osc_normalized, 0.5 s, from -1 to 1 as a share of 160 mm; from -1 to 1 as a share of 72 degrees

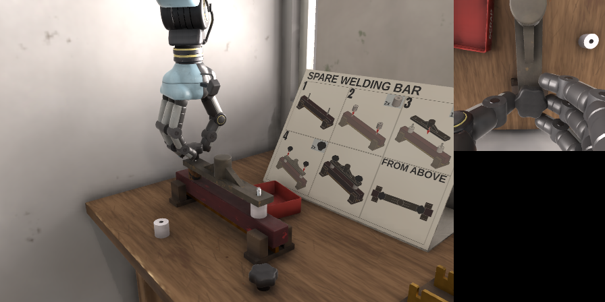R 789 -396 142, 0 0 -100, -44 90 0, 34, tips 0 -28 175, 30 20 176, 0 30 179, -30 20 177. Camera -69 -401 426, 94 -7 -33, -9 -100 -3

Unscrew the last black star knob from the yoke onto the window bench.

[0.000, 0.002, 0.073, 0.000, 0.000, 0.535, 0.75, 0.000, 0.000, 0.000, 0.000, 0.000, 0.000, 0.000, 0.000, 0.000, 0.000, 0.000, 0.000]
